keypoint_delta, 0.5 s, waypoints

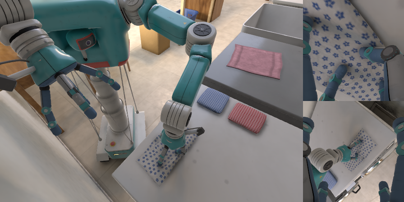R -148 244 201, 48 80 -36, -47 58 67, 126, tips 0 -73 123, 73 0 123, 0 73 124, -73 0 123. L 43 560 244, -1 100 0, 77 1 -64, 30, tips 0 20 122, 74 0 123, 0 -23 122, -73 0 123. Camera 572, -5 76 65, 100 6 0

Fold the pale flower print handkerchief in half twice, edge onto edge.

R501500499500500500500500500t500500500i500500500m500500500r500500500 L518506504496500490504500510t500503501i500500500m500500500r500500500
